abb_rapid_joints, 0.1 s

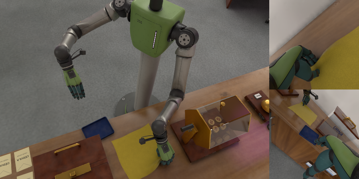R joints 56 36 -44 94 78 -79 -24, 569 -130 170, 1 0 -100, 39 92 0, 96, tips 15 -12 123, 21 106 124, 4 106 125, -13 107 122, -28 104 102. L joints 24 17 5 89 -17 -93 51, 567 450 15, -1 1 -100, -44 -90 0, 21, tips 14 -27 124, 21 -64 125, 4 -62 125, -12 -62 122, -27 -64 109. Camera 928 447 1094, -49 -29 -82, -59 81 6
T_ROB_R: MoveAbsJ [56.3,36.3,-44.3,94.4,77.9,-79.4,-23.8], vmax, fine, tool0;
T_ROB_R: g_MoveTo 96.0;
T_ROB_R: Set_thumb [15.0,-12.0,123.1];
T_ROB_R: Set_index [21.1,105.6,124.2];
T_ROB_R: Set_middle [4.0,106.3,125.3];
T_ROB_R: Set_ring [-12.5,106.7,121.6];
T_ROB_R: Set_little [-28.1,104.4,102.2];
T_ROB_L: MoveAbsJ [23.8,16.9,4.6,89.0,-16.8,-92.7,50.7], vmax, fine, tool0;
T_ROB_L: g_MoveTo 21.0;
T_ROB_L: Set_thumb [14.2,-26.9,123.7];
T_ROB_L: Set_index [21.3,-64.2,125.0];
T_ROB_L: Set_middle [4.2,-61.6,125.2];
T_ROB_L: Set_ring [-12.4,-62.1,121.7];
T_ROB_L: Set_little [-27.2,-63.9,109.1];

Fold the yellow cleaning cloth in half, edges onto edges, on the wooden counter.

T_ROB_R: MoveAbsJ [56.3,36.3,-44.3,94.3,77.9,-79.4,-23.8], vmax, fine, tool0;
T_ROB_L: MoveAbsJ [23.3,16.6,4.4,89.3,-17.0,-92.8,50.9], vmax, fine, tool0;
T_ROB_L: g_MoveTo 14.7;
T_ROB_L: Set_thumb [15.3,-29.8,124.3];
T_ROB_L: Set_index [21.3,-60.4,125.1];
T_ROB_L: Set_middle [4.2,-56.6,125.2];
T_ROB_L: Set_ring [-12.4,-57.1,121.7];
T_ROB_L: Set_little [-27.2,-58.9,109.1];
